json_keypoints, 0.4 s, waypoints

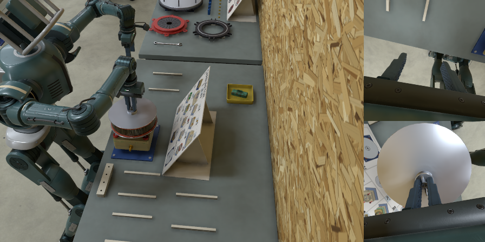R 411 -18 1026, -1 0 -100, -100 9 1, 13. L 330 332 1052, 0 0 -100, 3 -100 0, 70. Base. Camera 769 -1126 2019, -10 72 -68, 99 12 -1
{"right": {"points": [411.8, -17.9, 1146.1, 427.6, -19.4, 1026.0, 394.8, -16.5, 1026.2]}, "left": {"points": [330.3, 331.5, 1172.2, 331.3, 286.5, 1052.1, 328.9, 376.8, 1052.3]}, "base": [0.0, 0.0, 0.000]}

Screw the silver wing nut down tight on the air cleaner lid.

{"right": {"points": [412.4, -17.4, 1146.1, 417.9, -25.0, 1026.0, 406.1, -8.9, 1026.2]}, "left": {"points": [330.5, 331.9, 1171.7, 331.3, 286.9, 1051.6, 328.9, 377.2, 1051.7]}, "base": [0.1, 0.1, 0.000]}
